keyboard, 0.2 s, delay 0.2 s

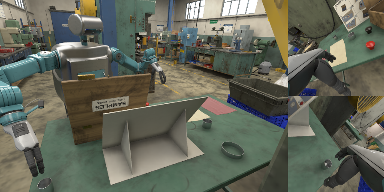R -340 394 379, 0 100 1, 69 0 -72, 78, tips 15 1 124, 21 94 125, 4 95 125. L 110 350 1156, 0 100 0, -70 0 72, 96, tips 15 12 123, 21 -106 124, 4 -106 125. Base. Camera 502, 1 38 92, 100 -2 0

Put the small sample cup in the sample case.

R> d1 f1 s1 x13 thumb -1 -2 0 middle 0 -4 0
